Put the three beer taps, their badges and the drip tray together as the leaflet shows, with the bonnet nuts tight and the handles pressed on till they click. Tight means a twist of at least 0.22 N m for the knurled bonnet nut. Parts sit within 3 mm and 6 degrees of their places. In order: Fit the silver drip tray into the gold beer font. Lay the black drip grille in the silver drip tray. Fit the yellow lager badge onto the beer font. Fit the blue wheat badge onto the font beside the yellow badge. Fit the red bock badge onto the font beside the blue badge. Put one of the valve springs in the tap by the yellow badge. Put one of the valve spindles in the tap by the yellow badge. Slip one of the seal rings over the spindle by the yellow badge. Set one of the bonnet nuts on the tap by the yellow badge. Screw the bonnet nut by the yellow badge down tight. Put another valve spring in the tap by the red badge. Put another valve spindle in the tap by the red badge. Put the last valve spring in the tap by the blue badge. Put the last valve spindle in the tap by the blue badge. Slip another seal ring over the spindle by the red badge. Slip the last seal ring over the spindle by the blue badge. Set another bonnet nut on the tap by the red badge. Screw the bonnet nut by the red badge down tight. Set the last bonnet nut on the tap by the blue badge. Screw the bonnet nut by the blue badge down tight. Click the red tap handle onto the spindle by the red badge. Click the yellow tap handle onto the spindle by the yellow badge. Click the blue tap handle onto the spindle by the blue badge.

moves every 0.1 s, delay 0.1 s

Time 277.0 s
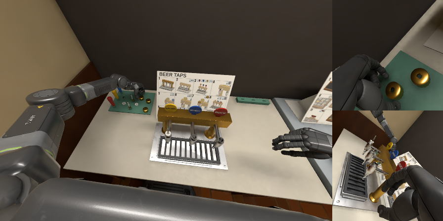C553 R605603281468592522417461540026t515526624i524567626m507568626r490540566l479539560e630560191 L457648399506599491451495413034t515487625i515420625m506457575r490459566l479461560e407572311 E507552

L500506499
L500505500
L499504500
Le500498502
hold
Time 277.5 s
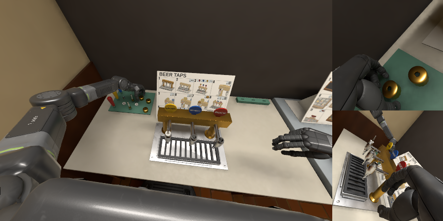C553 R605603281468592522417461540026t515526624i524567626m507568626r490540566l479539560e630560191 L457651399506599491451495413034t515487625i515420625m506457575r490459566l479461560e407573311 E507552

hold
hold
hold
Lt500496500i500504500
Lt500495500i500505500
Li500505500
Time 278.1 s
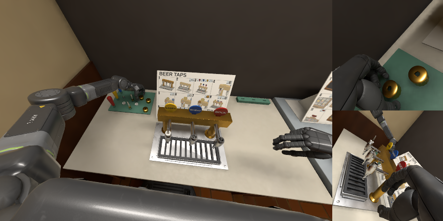C553 R605602281468592522417461540026t515526624i524567626m507568626r490540566l479539560e630560191 L457650398506599491451495413031t515485625i515422625m506457575r490459566l479461560e407572311 E507552

Lt500495500i500505500
Li500505500
Lt500496500i500505500
Lt500495500i500505500
Lt500495500i500505500
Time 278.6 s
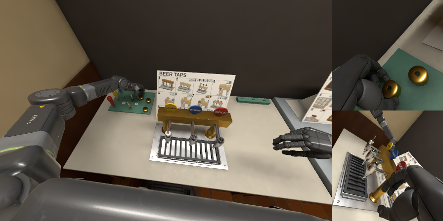C553 R605602281468592522417461540026t515526624i524567626m507568626r490540566l479539560e630560191 L457650398506599491451495413022t516479625i515429625m506457574r490459566l479461560e407572311 E507552

Lt500498500i500501500
Lt500494499i501505499m500500499r500500498l500500499
Lt500491498i501509498m500500497r500500497l501500497
Lr500500497
Lt500490498i500510498m500500497r500500497l501499497
Li501510498m500500497r500500497l501500497
Lm500500497r500500497l500500498
